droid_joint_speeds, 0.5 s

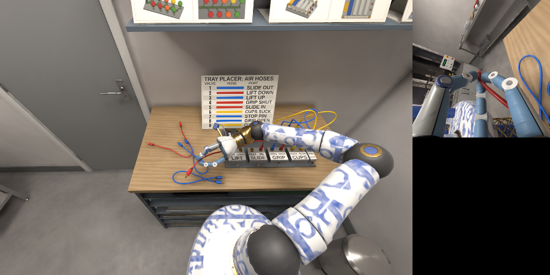R joints 61 73 74 117 4 59 74, 365 172 186, -39 88 -26, 10 -24 -97, 6, tips 0 -16 147, 7 4 147, -8 4 147. Torso joints 596. Base. Head 0 50. Camera 17 151 736, 64 0 -77, 0 -100 0

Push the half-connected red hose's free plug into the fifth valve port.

[-0.01, -0.01, 0.01, 0.07, 0.01, -0.10, -0.01, 0.96, 0.000, 0.000, 0.000, 0.000, 0.000, 0.000, 0.000, 0.000, 0.000, 0.000, 0.000, 0.000, 0.000, 0.00, 0.00]
